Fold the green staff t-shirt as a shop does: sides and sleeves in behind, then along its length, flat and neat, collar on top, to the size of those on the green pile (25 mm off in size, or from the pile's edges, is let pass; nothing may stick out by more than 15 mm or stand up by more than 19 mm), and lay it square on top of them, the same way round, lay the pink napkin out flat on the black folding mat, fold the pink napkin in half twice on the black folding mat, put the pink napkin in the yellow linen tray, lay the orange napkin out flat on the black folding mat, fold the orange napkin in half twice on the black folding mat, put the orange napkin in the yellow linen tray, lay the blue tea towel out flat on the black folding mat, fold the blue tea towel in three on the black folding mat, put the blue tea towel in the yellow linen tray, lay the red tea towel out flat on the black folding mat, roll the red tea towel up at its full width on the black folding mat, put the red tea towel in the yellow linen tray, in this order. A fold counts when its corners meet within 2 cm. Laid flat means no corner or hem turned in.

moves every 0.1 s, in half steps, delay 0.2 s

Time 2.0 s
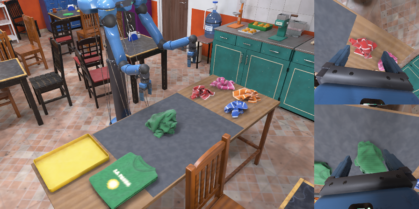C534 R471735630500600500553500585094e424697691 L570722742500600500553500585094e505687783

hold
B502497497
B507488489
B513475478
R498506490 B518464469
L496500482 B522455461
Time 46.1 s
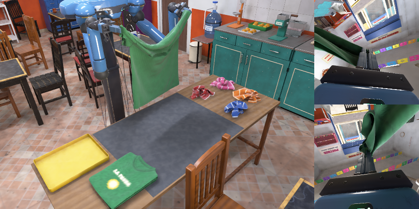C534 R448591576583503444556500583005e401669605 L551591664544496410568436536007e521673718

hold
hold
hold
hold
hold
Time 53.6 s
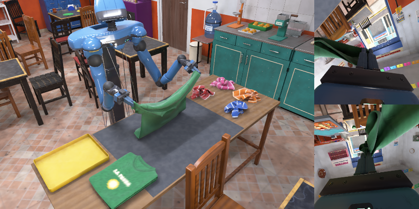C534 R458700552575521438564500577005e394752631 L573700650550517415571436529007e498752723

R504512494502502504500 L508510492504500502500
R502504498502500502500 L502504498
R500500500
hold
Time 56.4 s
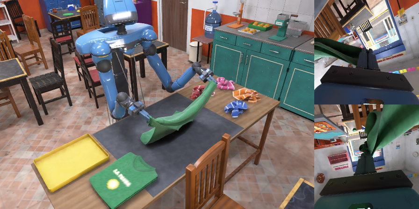C534 R483706523574526438564499577005e417752605 L598705621549521416573437527007e520751696

hold
hold
hold
hold
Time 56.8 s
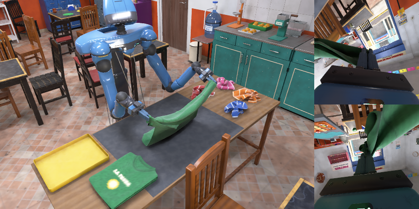C534 R482705523574526438564500577005e416752606 L598705622550521416572437527007e520751696

hold
hold
hold
hold
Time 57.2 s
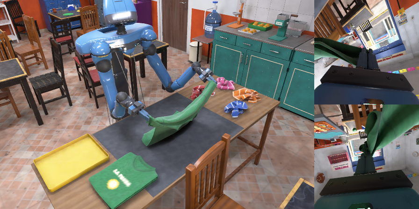C534 R482705523574526438564500577005e416752605 L598705622550521416572437527007e520751696

hold
hold
hold
hold
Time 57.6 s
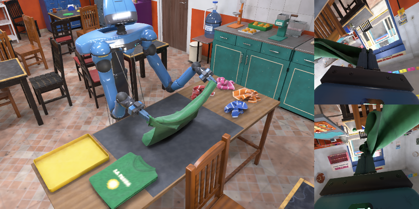C534 R483705523574526438564500577005e416752605 L598705621550521416572437527007e520752696

hold
hold
hold
hold
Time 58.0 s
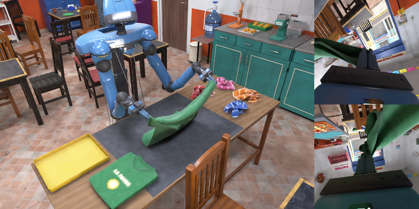C534 R483705523574526438564500577005e416752605 L598705621550521416572437527007e520751696

hold
hold
hold
hold
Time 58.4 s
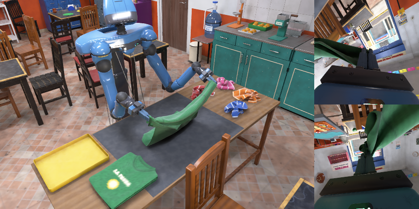C534 R482705523574526438564500577005e416752605 L598705621550521416572437527007e520751696

hold
hold
hold
hold
